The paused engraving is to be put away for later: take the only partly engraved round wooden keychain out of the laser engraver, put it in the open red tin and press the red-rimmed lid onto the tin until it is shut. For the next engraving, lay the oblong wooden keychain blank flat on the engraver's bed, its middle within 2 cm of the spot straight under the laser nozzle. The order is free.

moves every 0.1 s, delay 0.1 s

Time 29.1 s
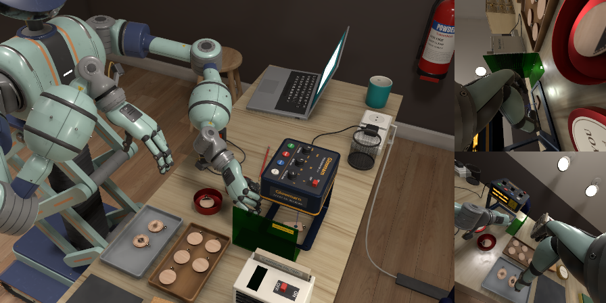C540 R454656432500600500589499455096t515488623i521606624m504606625r487607622e386656394 L520706442580560502499499600027t516483607i516424607m507456574r490459566e478652549

hold
L497499501t500501500i500499500
L492497503t499505503i499495503
L485494507500499501500t499508508i499495507
L483493511497494504500t499510513i499490513
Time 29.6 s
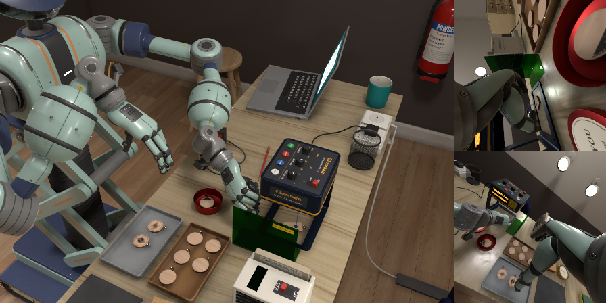C540 R454656432500600500589499455096t515488623i521606624m504606625r487607622e386656394 L519706442580560502499499600029t516484607i516423608m507456574r490459566e478652549

L485494513495489509500t500509514i500490515
L489496513493486512500t501510510i500489510
L493495512493485512500t501510505i500493505
L495496513493485512500t501511501i500492501
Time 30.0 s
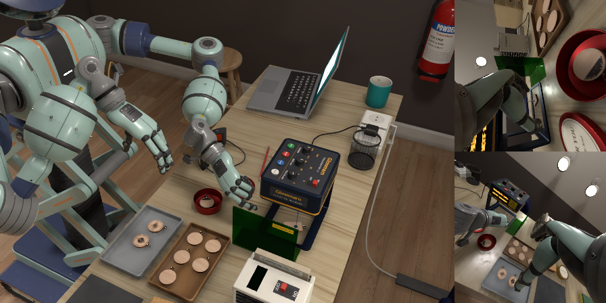C540 R454656432501600500589499455096t515488623i521606624m504606625r487607622e386656394 L513704447572569507486504599049t515496623i515408625m507456574r490459566e479653552

L496496513493486512500t501511499i500489499e499505499
L496498513493485512500t499509499i501491498e499505500
L497497512493485512500e499505498
L497500511493485512500e499508499
